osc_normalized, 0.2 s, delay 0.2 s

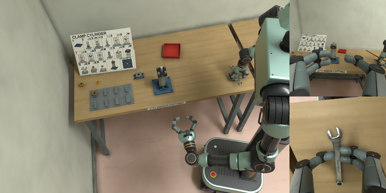R 99 -387 849, 0 0 -100, 94 34 0, 10, tips 0 -15 129, 12 12 130, -12 12 130. L 421 94 1080, 37 -92 11, -93 -37 0, 29, tips 0 24 129, 12 -23 131, -12 -23 131. Base. Camera 371 761 2317, 19 -52 -84, -97 -21 -9

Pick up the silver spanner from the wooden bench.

[0.004, -0.001, 0.012, 0.000, 0.000, 0.000, 1.00, 0.000, 0.000, 0.000, 0.000, 0.000, 0.000, 0.000, 0.000, 0.000, 0.000, 0.000, 0.000, 0.000, 0.000, 0.000, 0.54, 0.000, 0.000, 0.000, 0.000, 0.000, 0.000, 0.000, 0.000, 0.000, 0.000, 0.000, 0.000]
